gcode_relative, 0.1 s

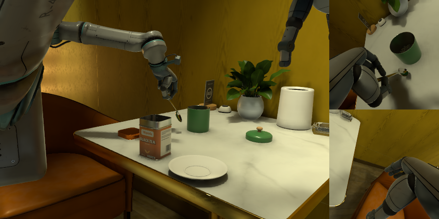R 514 -249 1047, 0 0 -100, 99 -15 0, 93, tips 15 -10 122, 21 103 119, 4 105 123, -13 105 119, -28 102 98. L 578 364 873, -2 -2 -100, -79 -61 3, 0, tips 18 -38 104, 20 -54 103, 7 -33 76, -8 -30 69, -17 -31 62. Camera 107 -544 1058, 44 88 -21, 90 -44 2

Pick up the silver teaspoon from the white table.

T2 G91 G1 X0.5 Y-1.3 Z-8.1
